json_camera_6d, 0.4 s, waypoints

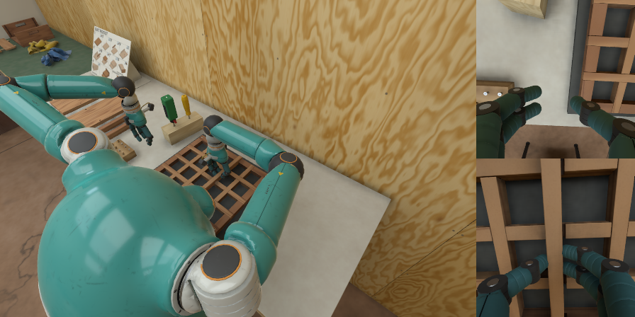R -73 60 972, 3 72 70, -76 -43 48, 12, tips 0 -16 145, 12 14 146, -12 13 147. L -374 -77 983, 3 68 73, 76 46 -46, 34, tips 0 26 145, 12 -25 146, -12 -25 147. Base. Camera 794, -3 -68 -73
{"right": {"position": [-0.073, 0.060, 0.972], "rotation": [-0.645, 0.546, -0.535, -0.763, -0.433, 0.479], "gripper": 0.012, "thumb": [0.000, -0.016, 0.145], "index": [0.012, 0.014, 0.146], "middle": [-0.012, 0.013, 0.147]}, "left": {"position": [-0.374, -0.077, 0.983], "rotation": [0.649, -0.568, 0.506, 0.760, 0.459, -0.461], "gripper": 0.034, "thumb": [0.000, 0.026, 0.145], "index": [0.012, -0.025, 0.146], "middle": [-0.012, -0.025, 0.147]}, "base": [0.000, 0.000, 0.000]}

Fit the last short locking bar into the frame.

{"right": {"position": [-0.071, 0.060, 0.976], "rotation": [-0.645, 0.545, -0.535, -0.763, -0.433, 0.479], "gripper": 0.000, "thumb": [0.000, 0.010, 0.133], "index": [0.012, -0.005, 0.137], "middle": [-0.012, -0.010, 0.136]}, "left": {"position": [-0.374, -0.076, 0.983], "rotation": [0.649, -0.567, 0.506, 0.760, 0.459, -0.461], "gripper": 0.034, "thumb": [0.000, 0.026, 0.145], "index": [0.012, -0.025, 0.146], "middle": [-0.012, -0.025, 0.147]}, "base": [-0.001, 0.000, 0.000]}
